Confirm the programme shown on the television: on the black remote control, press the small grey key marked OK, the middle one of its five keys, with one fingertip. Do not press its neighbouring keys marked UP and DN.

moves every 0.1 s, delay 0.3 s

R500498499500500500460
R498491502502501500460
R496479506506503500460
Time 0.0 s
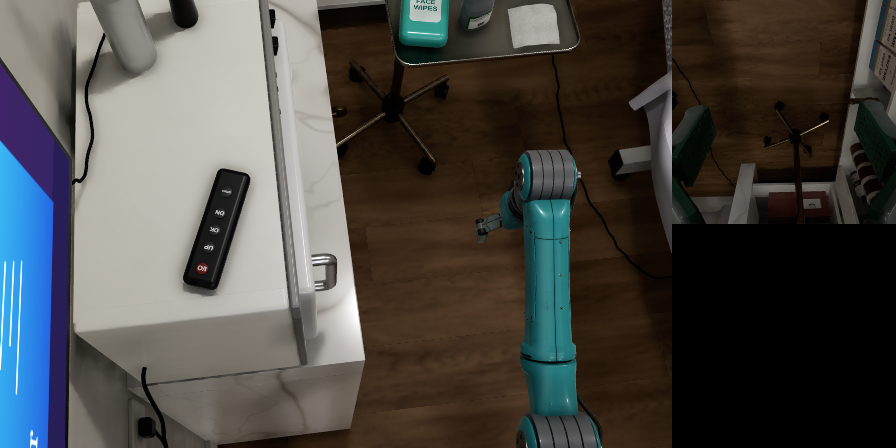C568 R574805369500600500401500489096

R493465509510504501500
R491453510513506502500
R489448509514507502460
R487449508513506502460
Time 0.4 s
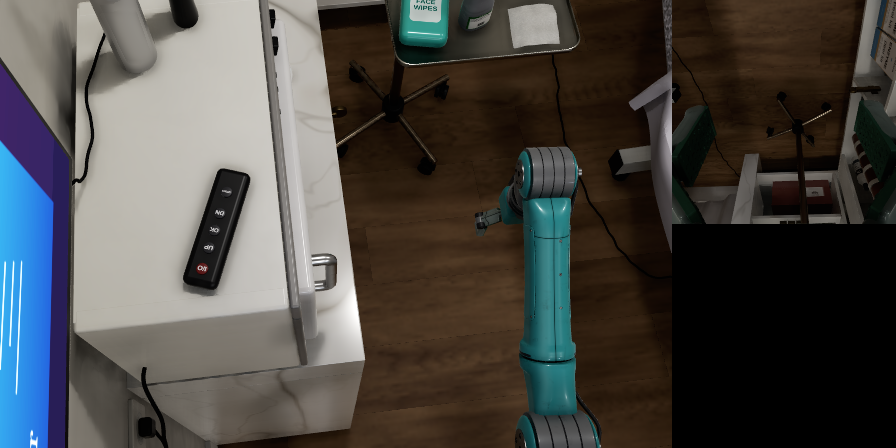C568 R572796371500600508400500492091

R484451506512506503460
R482450503513506504462
R481450500513506504500
R479451498512506505500
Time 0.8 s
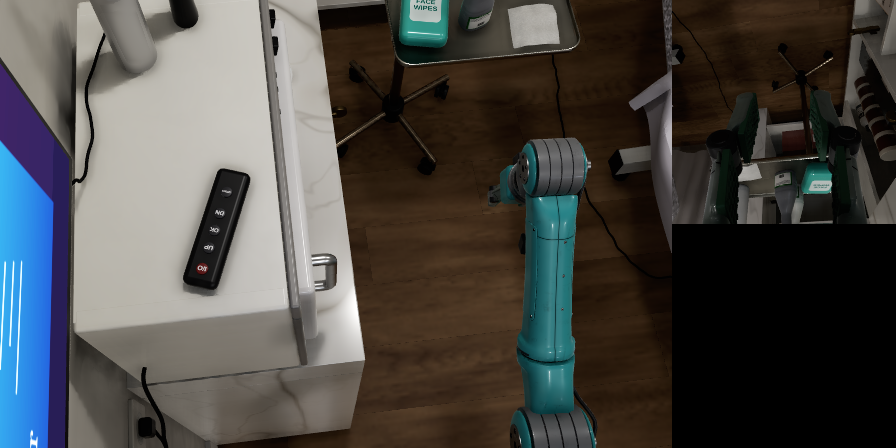C568 R567774375498596528400498502025

R478453497511506506500
R477454495511505506500
R474454493511505506500
R473454492510505507500
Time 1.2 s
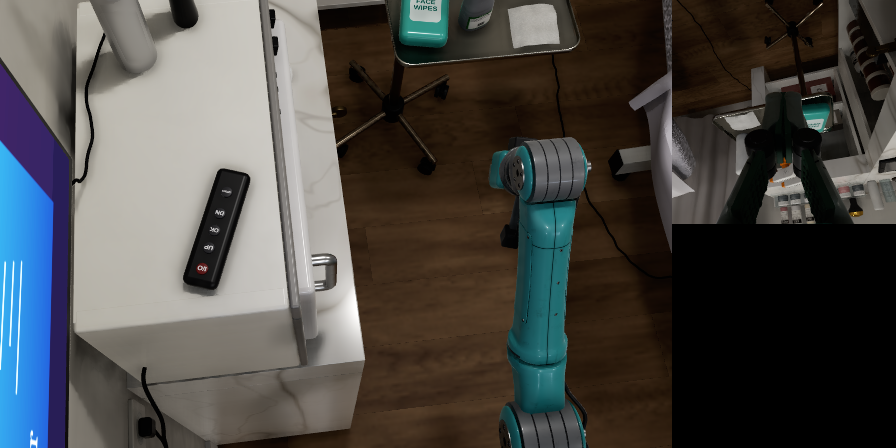C568 R559756375496590544401490510000

R472454490509504508500
R473455488509503509500
R473457487509503509500
R474459487508503509500
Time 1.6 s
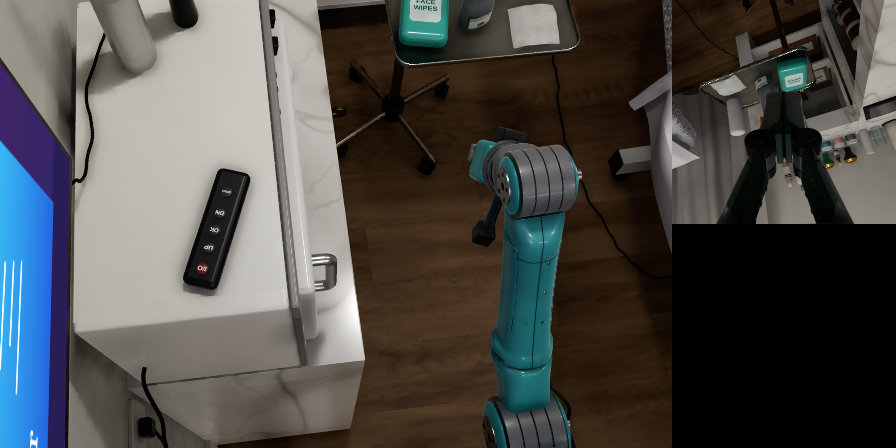C568 R545733372490580560404477515000

R472461486507503510500
R470462485507502511500
R467463483506502511500
R465467480505501511500
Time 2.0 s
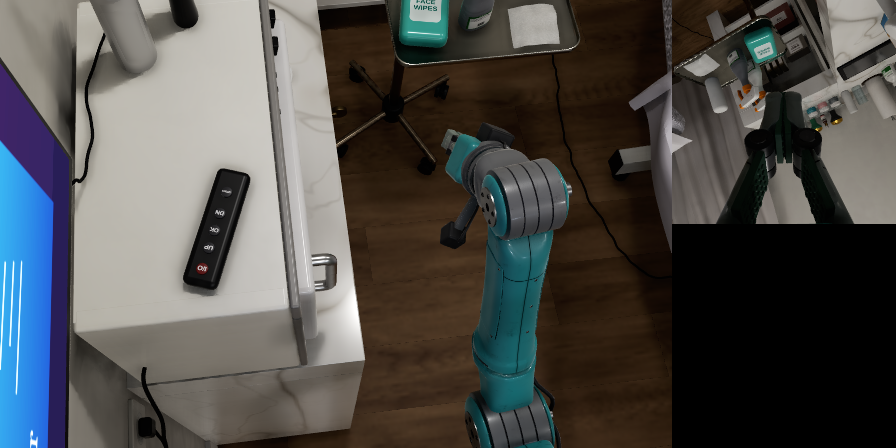C568 R533715367483570570409462516000

R464469478505500511500
R464470477504500511500
R463472475502500511500
R464474474502499511500
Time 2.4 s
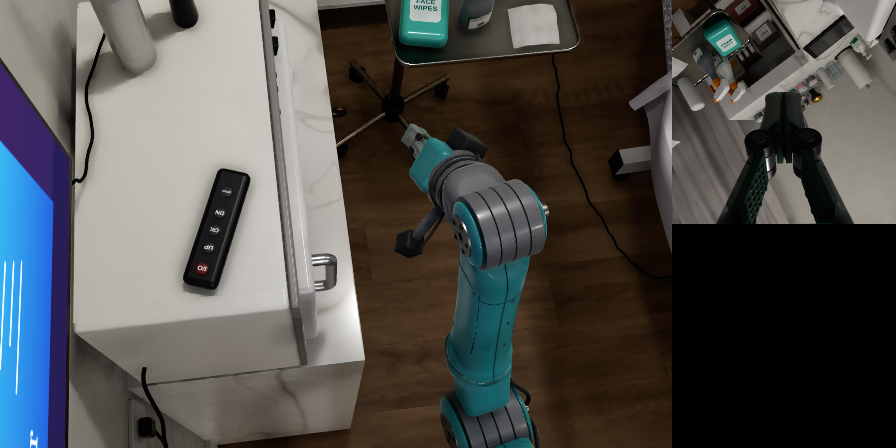C568 R520702360475561575416448514000

R463477473501498511500
R460479471499498511500
R459481470498497510500
R459486471498496509500
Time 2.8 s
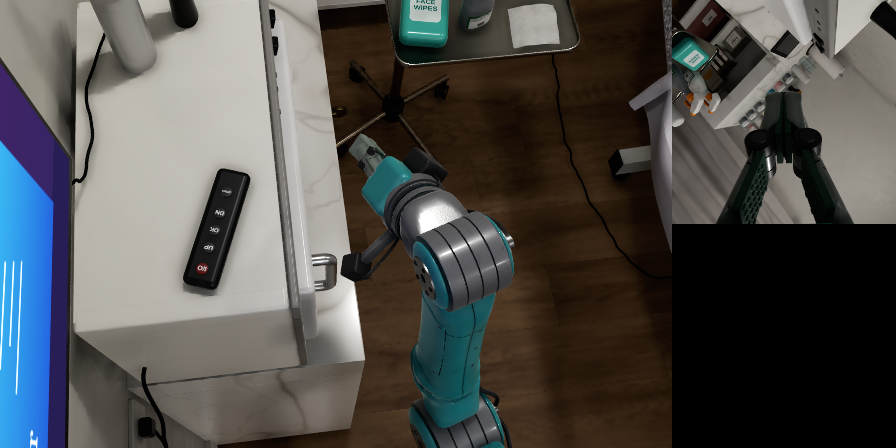C568 R501690348463552577427432511000

R458493471497496507500
R458499470496496506500
R461503471495496505500
R465507474495495503500
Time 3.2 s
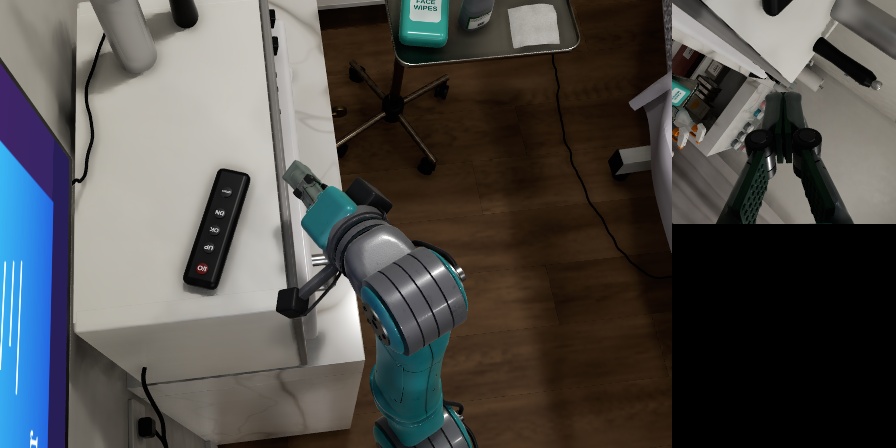C568 R482684336453550573436424511000

R471508480496496502500
R479507486497497501500
R488504491498498500500
hold
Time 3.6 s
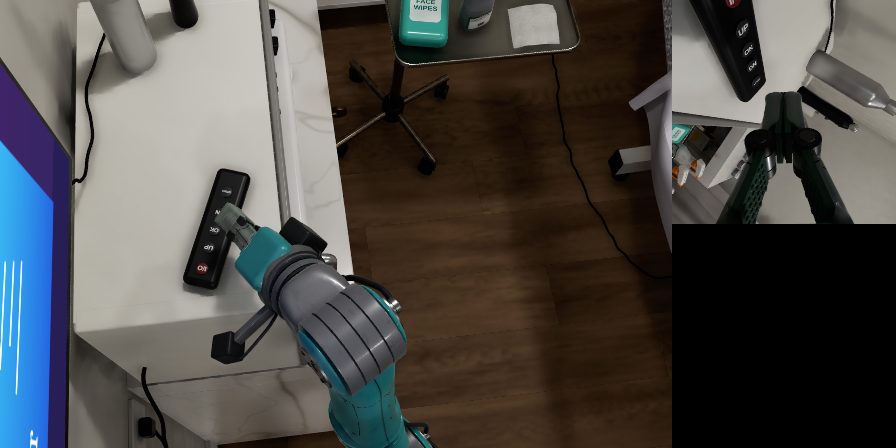C568 R466687325446552567440421513000

hold
R502499499
hold
hold
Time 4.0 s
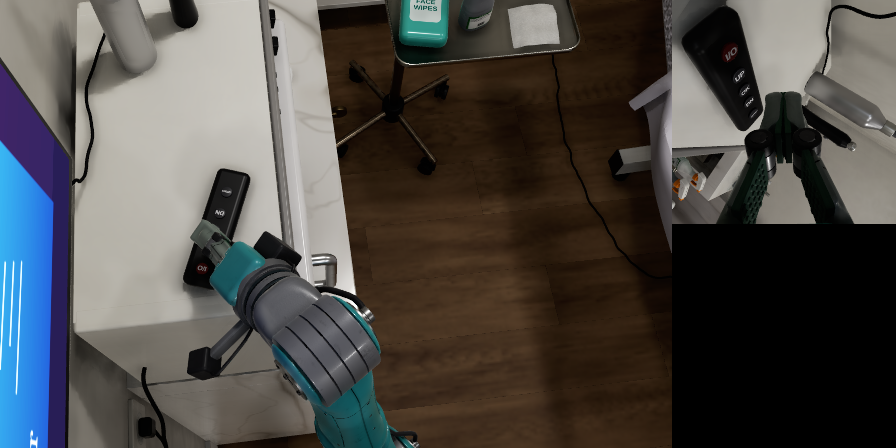C568 R462689323445553565439422513000

R503498498
R503497498
hold
hold
R501499499
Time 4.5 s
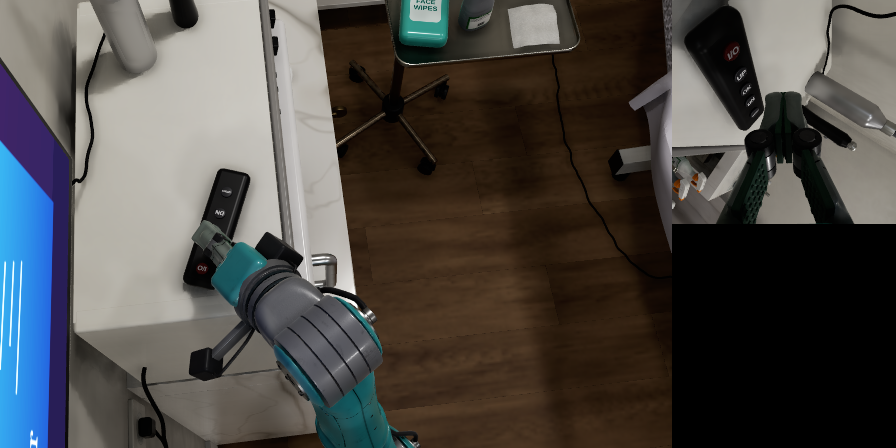C568 R463688323445553565439421513000

R501499501
R501502509
R501505517
R501509516
R502512510
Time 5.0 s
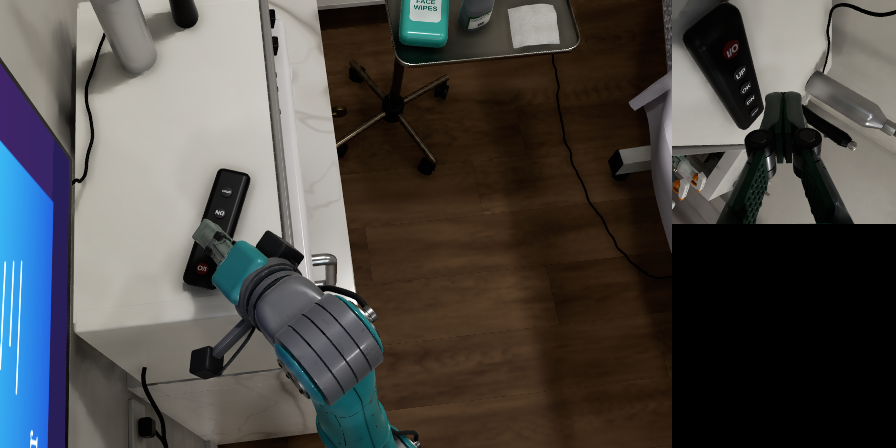C568 R463689325445553565439422513000

R502511505
R502510500
R502509498
R501508499
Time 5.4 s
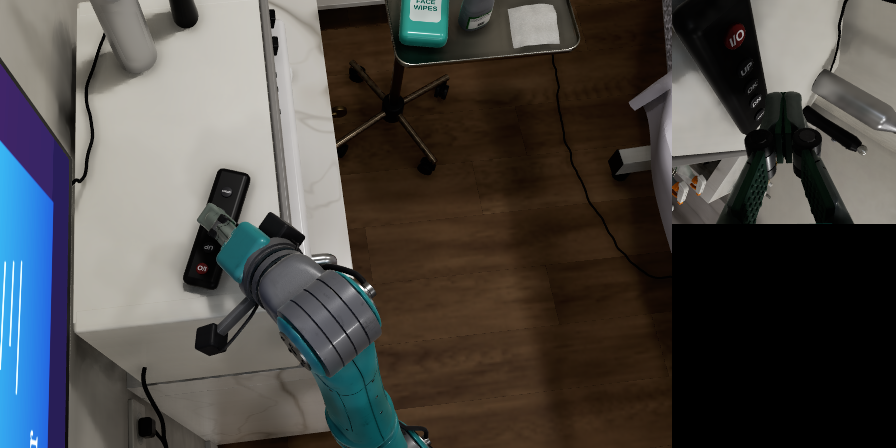C568 R463694330445553565439422513000

R501505499
hold
hold
R501493499500500500500
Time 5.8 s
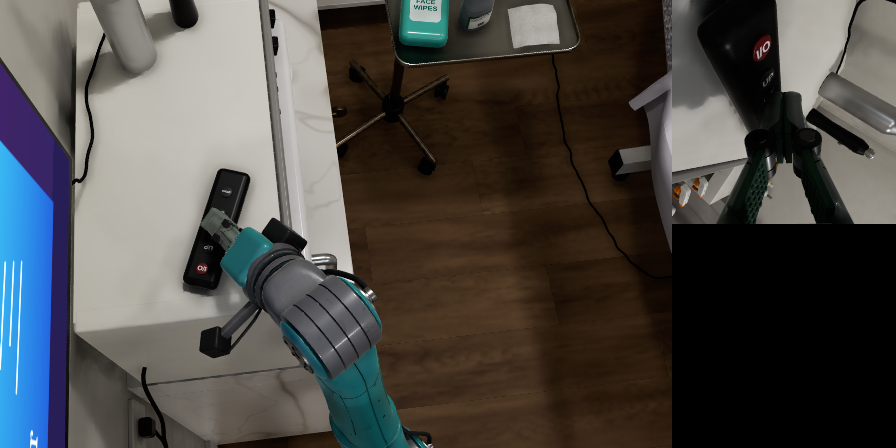C568 R463697330445552565440421513000

R502482498501500501540
R505468495503500502540
R508459491505500504540
R512458486506500505540
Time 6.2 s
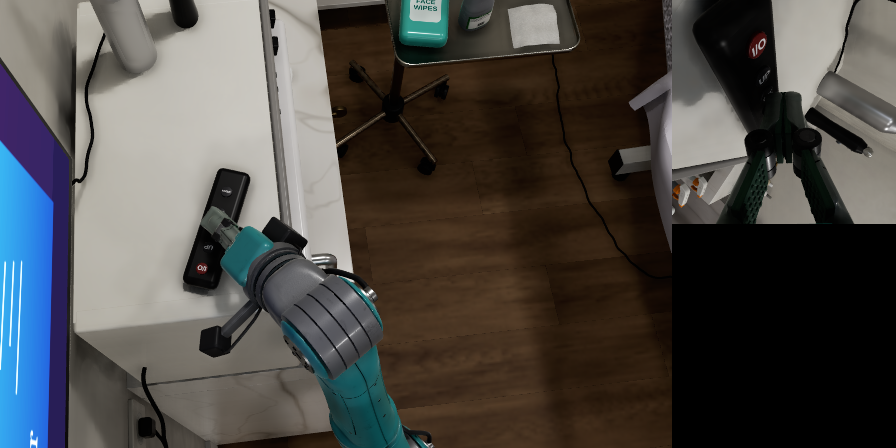C568 R463694330444551565441420512000

R514461482506500505540
R514468482505500505540
R512476485504500504540
R508486492
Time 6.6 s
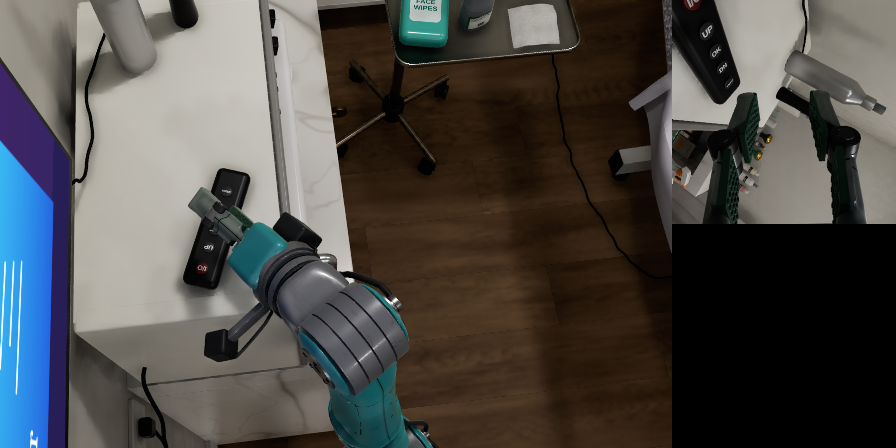C568 R468677325441542569446416505056

hold
R501498499
hold
hold
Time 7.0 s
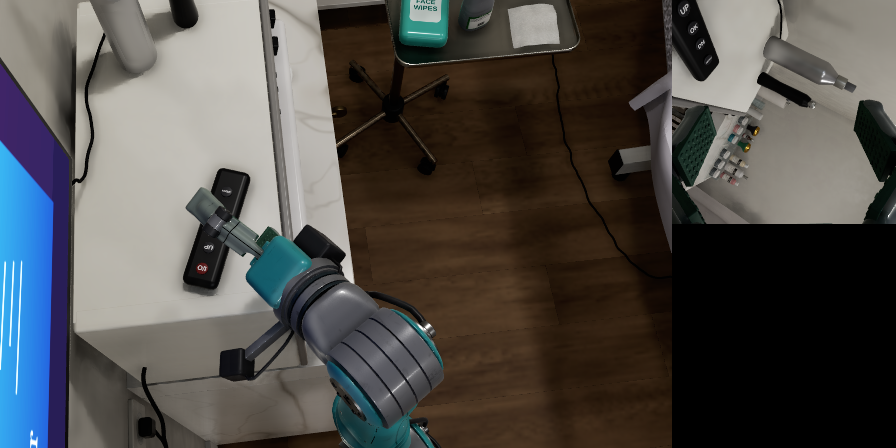C568 R471671321440538571449414502096

hold
hold
hold
hold
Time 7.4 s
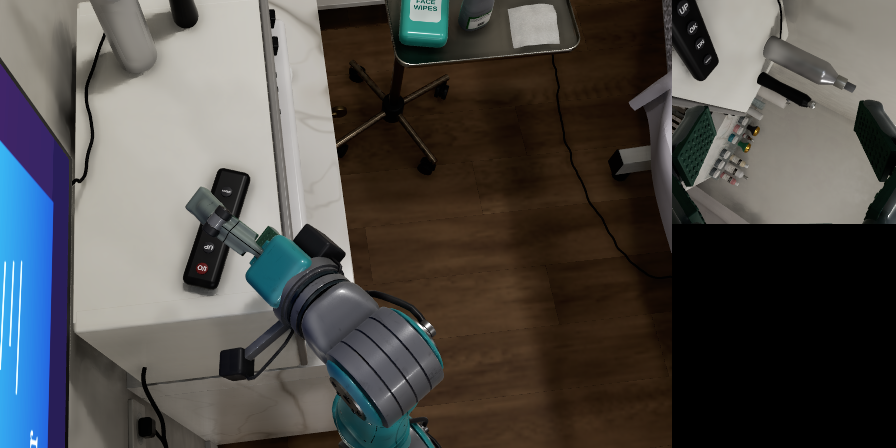C568 R471671321440538571449414502096

hold
hold
hold
hold
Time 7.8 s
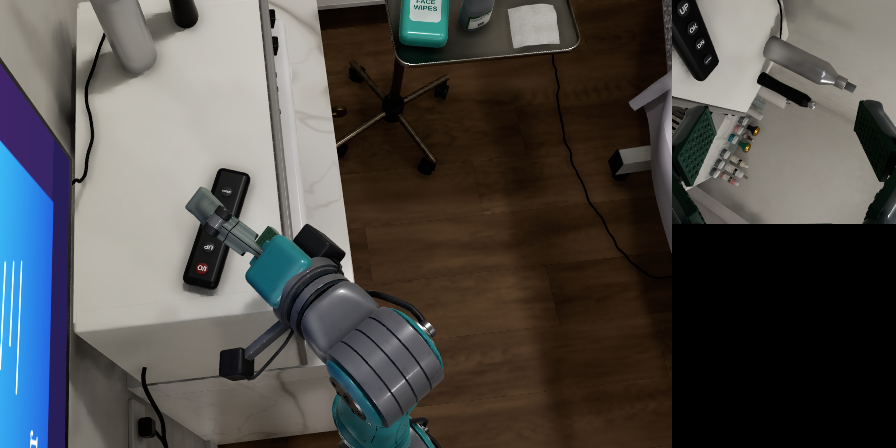C568 R471671321440538571449414502096

done
